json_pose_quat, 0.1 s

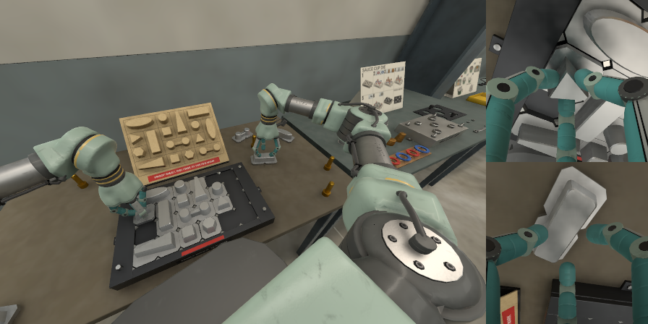R 505 -430 32, 0 0 -100, -88 47 0, 43, tips 0 -29 147, 26 15 147, -25 15 146. L 485 76 44, 0 0 -100, 76 -65 0, 18, tips 0 16 146, 14 -8 145, -15 -9 146. Base. Camera 96 -47 493, 61 -40 -69, -55 -84 0
{"right": {"position": [0.505, -0.430, 0.032], "rotation": [0.001, 0.513, -0.858, -0.001], "gripper": 0.043, "thumb": [0.000, -0.029, 0.147], "index": [0.026, 0.015, 0.147], "middle": [-0.025, 0.015, 0.146]}, "left": {"position": [0.485, 0.076, 0.044], "rotation": [0.000, -0.907, -0.421, -0.002], "gripper": 0.018, "thumb": [0.000, 0.016, 0.146], "index": [0.014, -0.008, 0.145], "middle": [-0.015, -0.009, 0.146]}, "base": [0.000, 0.000, 0.000]}

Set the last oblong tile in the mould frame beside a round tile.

{"right": {"position": [0.504, -0.430, 0.027], "gripper": 0.053, "thumb": [0.000, -0.036, 0.147], "index": [0.031, 0.018, 0.147], "middle": [-0.031, 0.018, 0.146]}, "left": {"position": [0.486, 0.076, 0.045], "rotation": [0.001, -0.905, -0.425, -0.001], "gripper": 0.021, "thumb": [-0.001, -0.013, 0.128], "index": [-0.017, 0.010, 0.120], "middle": [0.019, 0.014, 0.116]}, "base": [0.000, 0.000, 0.001]}
